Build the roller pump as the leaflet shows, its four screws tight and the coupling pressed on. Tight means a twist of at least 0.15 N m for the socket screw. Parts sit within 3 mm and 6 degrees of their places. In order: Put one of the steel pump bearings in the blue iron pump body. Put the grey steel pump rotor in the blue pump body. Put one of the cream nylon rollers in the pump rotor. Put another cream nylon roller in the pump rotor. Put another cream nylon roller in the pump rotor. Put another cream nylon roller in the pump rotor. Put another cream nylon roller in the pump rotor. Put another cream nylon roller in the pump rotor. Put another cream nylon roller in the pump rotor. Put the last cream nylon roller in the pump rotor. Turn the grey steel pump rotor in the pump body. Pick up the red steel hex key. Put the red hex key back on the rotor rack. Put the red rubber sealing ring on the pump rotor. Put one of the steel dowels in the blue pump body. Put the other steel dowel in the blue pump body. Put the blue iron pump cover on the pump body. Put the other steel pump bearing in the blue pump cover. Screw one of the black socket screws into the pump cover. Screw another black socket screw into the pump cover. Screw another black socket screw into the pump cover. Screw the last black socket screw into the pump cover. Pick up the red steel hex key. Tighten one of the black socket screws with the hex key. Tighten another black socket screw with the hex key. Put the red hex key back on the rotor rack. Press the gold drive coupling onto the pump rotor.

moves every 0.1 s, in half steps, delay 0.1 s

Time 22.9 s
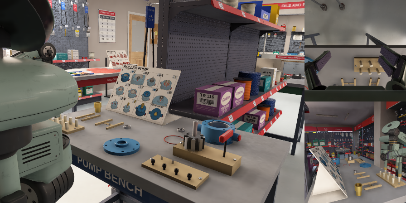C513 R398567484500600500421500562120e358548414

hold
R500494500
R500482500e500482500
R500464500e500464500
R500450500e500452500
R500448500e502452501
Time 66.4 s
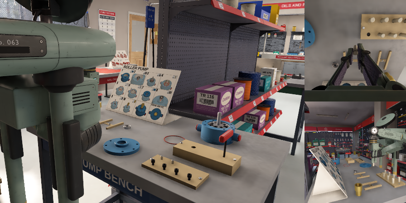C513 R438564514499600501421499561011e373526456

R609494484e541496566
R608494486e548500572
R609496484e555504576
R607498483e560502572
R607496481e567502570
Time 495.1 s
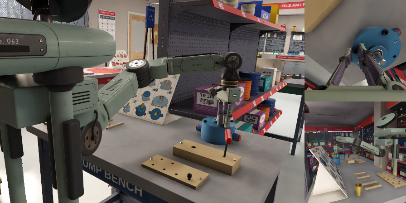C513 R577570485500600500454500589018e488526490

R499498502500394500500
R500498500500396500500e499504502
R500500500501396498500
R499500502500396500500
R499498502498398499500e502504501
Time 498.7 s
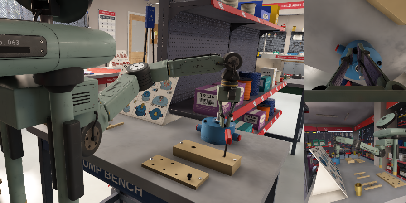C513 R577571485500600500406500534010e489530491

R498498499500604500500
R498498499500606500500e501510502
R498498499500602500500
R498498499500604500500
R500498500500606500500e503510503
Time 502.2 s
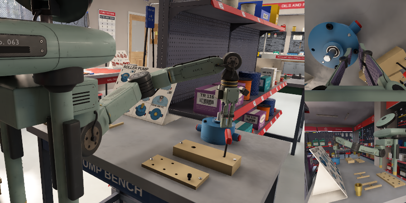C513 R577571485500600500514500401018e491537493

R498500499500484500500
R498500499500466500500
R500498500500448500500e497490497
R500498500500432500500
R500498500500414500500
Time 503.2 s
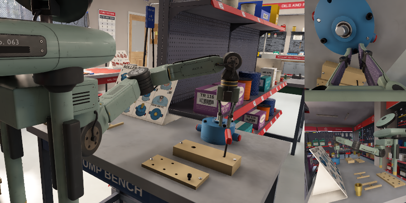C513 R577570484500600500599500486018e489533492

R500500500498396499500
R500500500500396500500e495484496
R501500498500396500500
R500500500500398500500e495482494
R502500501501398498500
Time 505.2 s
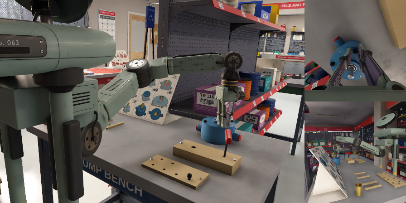C513 R576570485500600500414500449018e488525489

R500500500500408500500
R498500499501418498500
R500500500501438498500
R500500500500456500500
R501500498500478500500
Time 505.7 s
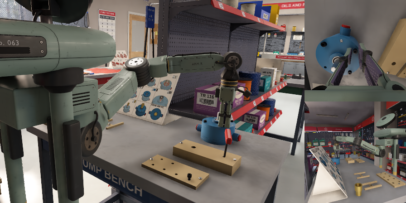C513 R577570484500600500464500407018e487523489

hold
R500498500500500500500
hold
R500500500500500500482
hold
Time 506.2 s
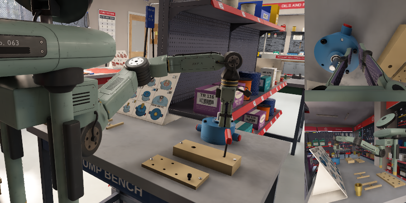C513 R577570484500600500467500406016e487523489

hold
hold
hold
hold
hold
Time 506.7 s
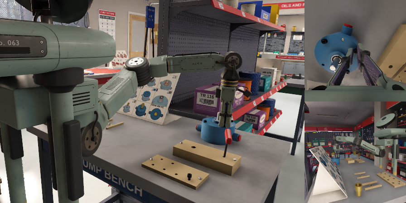C513 R577570485500600501467501406010e487523489

hold
R499500498499516502500
R499500498499534502500
R499500498500552500500e501506502
R499500498500570500500
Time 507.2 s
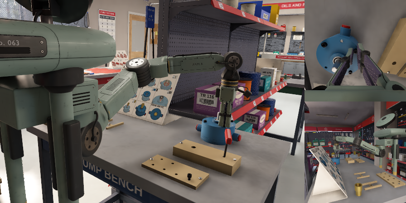C513 R577570485500600501448501415010e488524489

R499500498500588500500
R499500498499600502500e504516507
R499500498499606502500
R499500498499604502500e505516504
R499500498499606502500
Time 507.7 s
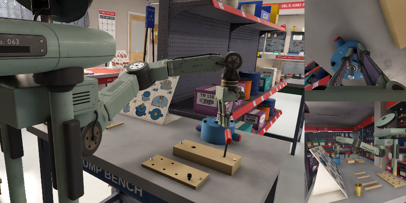C513 R577570485501600501401501486010e488528491

R499500498499606502500e505516504
R499500498500604500500
R499500498500602500500e503514503
R498500499499602502500
R499500498499606502500e503512503
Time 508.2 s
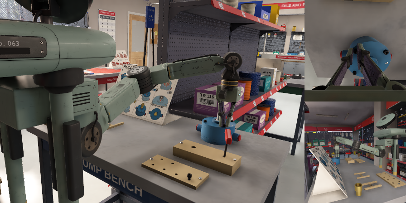C513 R577570485501600500432500573010e490533492

R499500498500604500500
R499500498500602500500
R498500499500604500500e504512501
R499500498500602500500
R498500499500604500500e503508503
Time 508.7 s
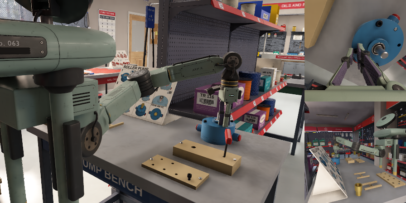C513 R577570485501600500521500598010e490536493

R498500499500602500500
R498498499500606500500e496490499
R498498499499602502500e497484495
R498498499502602501500
R498498499502606501500e502506501
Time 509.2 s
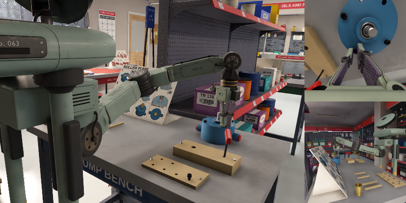C513 R577570484500600500592499540010e490536493

R498498499500602500500
R500498500499604502500e501494498
R500498500499604502500e497484497
R500498500500604500500
R500498500500604500500e502506501
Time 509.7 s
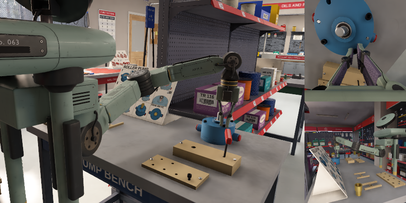C513 R577570484500600500586500449010e490535493

R500498500500602500500
R500496500500592500500
R500496500500582500500e502506499
R500496500500564500500
R500498500500544500500
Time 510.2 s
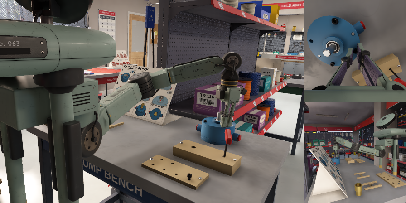C513 R577570485500600500524500403010e491538493

R498498499500522500500
R498498499500506500500
hold
hold
R498496499500500500509
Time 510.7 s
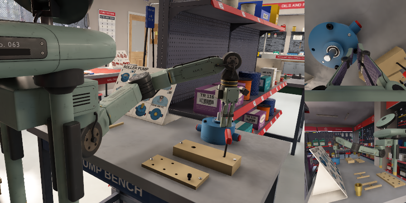C513 R577570485500600500514500401010e491538493

hold
R500496500500500500514
R500498500500498500504
hold
hold
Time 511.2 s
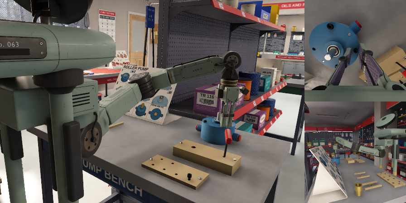C513 R577570485500600500514500401014e491538493

R500500500500500500504
hold
hold
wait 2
R500496500
R500490500500500500505
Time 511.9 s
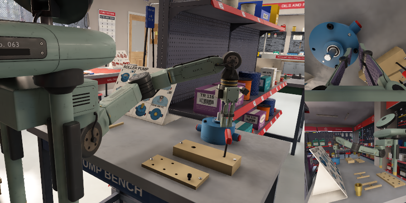C513 R577570485500600500514500401018e491538493

R501482498
R499476498500498500500
R492474491500490500497e495480496
R483476487500482500500
R473480484500478500500
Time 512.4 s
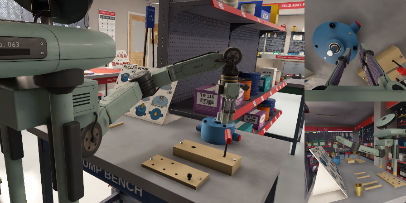C513 R575564483501600500519500402020e490534492

R470480481499474502500
R469480478499470502500
R468480474500466500500
R468488474500464500500e472484509
R470496475499464502505
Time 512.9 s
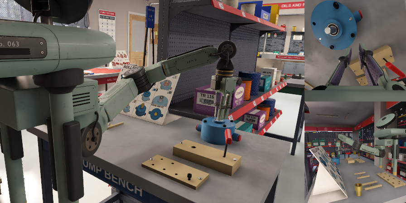C513 R567559477501600501545500411020e484531494

R472502475499464502500
R472504473498464499500
R474502474498464499496e476490505
R472502473498462499500
R472502473499462502500
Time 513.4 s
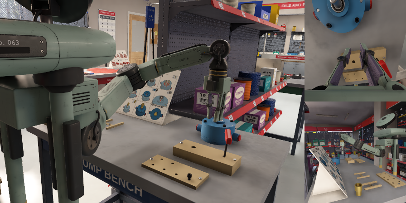C513 R560560470501600500572500431023e478529496

R472502475499464502500
R472502475500464500500e477484502
R472502473498464499500
R474502474498464501500
R474502474499464502500
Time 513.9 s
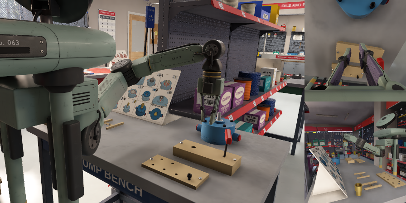C513 R553560463500600500591500459022e472526497

R474502474500464500500e478480498
R472504475500464500500
R474504474500462500500
R475504470498462499500e487496500
R478504467498462499500e497508503
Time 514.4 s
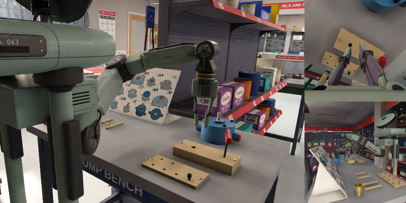C513 R546561457500600501600500492022e467522496

R480508467499464502500
R483510466499464502500
R484510462500464500500e502498499
R483510464498464499500e509510505
R483510464498462499500
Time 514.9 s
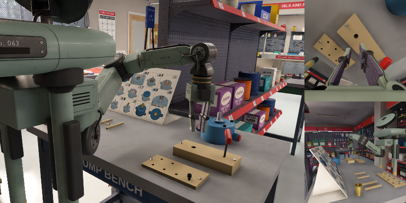C513 R541563447501600501597499526022e467522496

R481510463500462500500e506504500
R480510461500464500500e513512500
R482508461498464501500
R484508462498462501500e511500497
R484508462500462500500e519506499
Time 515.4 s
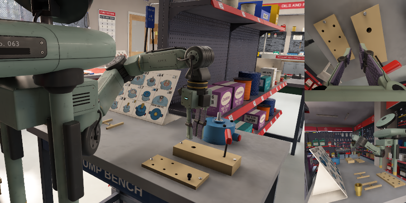C513 R536566437500600500582500557022e469522496

R486512461500464500504
R492516456500464500500e525500493
R497518451500464500500e540510491
R505520447498462499500e555522491
R507522446498462499500e554516486
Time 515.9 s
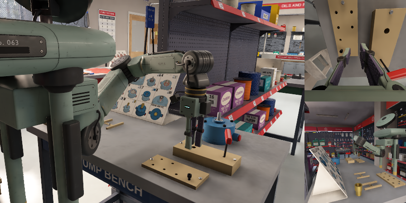C513 R534570426501600501558499581026e478524494

R499524452499464502500e543514488
R490526462500466500500e531518492
R486526471498468499503
R484524475498472499503
R485526479500478500497e513512500
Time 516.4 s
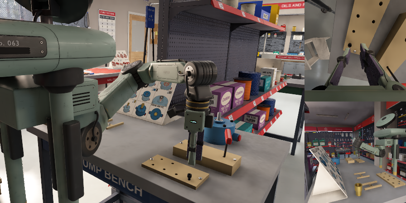C513 R532576415500600500530500595029e486526491

R488530484500484500500e522532504
R494532492498490499500
R499528496500496500506
R501518498
R500512500500500500500
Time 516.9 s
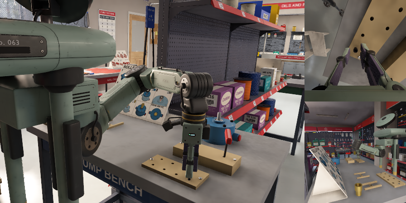C513 R530584412500600500520499598025e489531492

hold
hold
hold
R502500501
R504502501500500500494
hold
